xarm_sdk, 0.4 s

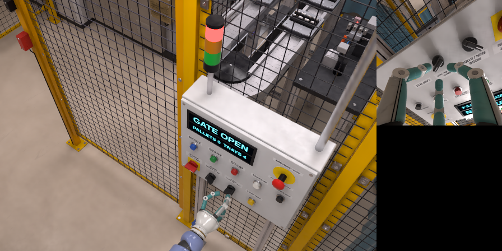R 822 342 1104, 71 71 0, -34 34 88, 37, tips 0 -26 146, 23 13 147, -23 13 147. Camera 579 -243 2390, 10 59 -80, 99 -16 1
arm.set_servo_cartesian([822.1, 342.3, 1104.4, 90.0, 28.8, 135.1])
arm.set_gripper_position(219)
arm.move_thumb(0.0, -26.4, 146.4)
arm.move_index(22.9, 13.3, 146.8)
arm.move_middle(-22.6, 13.0, 146.9)

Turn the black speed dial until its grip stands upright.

arm.set_servo_cartesian([829.9, 352.2, 1106.0, 89.7, 29.6, 135.0])
arm.set_gripper_position(221)
arm.move_thumb(0.0, -26.7, 146.5)
arm.move_index(22.6, 13.7, 147.0)
arm.move_middle(-22.9, 13.1, 147.0)
